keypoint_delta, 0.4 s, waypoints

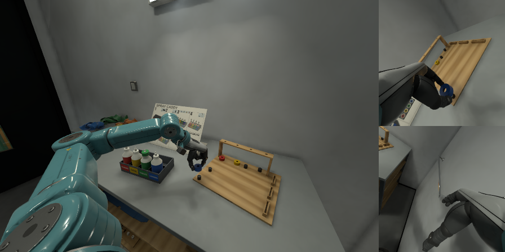R 405 140 -315, 0 100 0, 82 0 57, 96, tips 15 -12 123, 21 106 124, 4 106 125. L 34 345 441, 1 100 1, -87 1 -50, 15, tips 15 -25 124, 15 -67 125, 7 -44 68. Base. Head 55 21. Camera 450, 0 35 94, 100 0 0

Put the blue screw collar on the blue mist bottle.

R500500500499500500499499501t500500500i500500500m500500500 L413451524513500502481501494t501488497i502512497m500500495 B500500500 E499500
